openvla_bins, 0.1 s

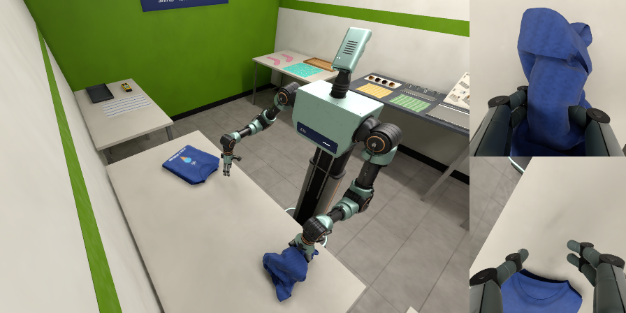R -40 88 1393, 0 74 67, -24 65 -72, 60, tips 0 -39 146, 12 38 147, -12 38 147. L 292 453 994, -9 74 67, 59 58 -56, 14, tips 0 15 143, 12 -16 145, -12 -16 145. Base. Camera 1895, 0 -75 -67

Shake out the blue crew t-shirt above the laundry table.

128 128 128 128 128 128 121 128 128 128 128 128 128 128 128 128 120 119 120 127 122 137 0 128 128 128 128 128 128 128 128 128 128 128 128
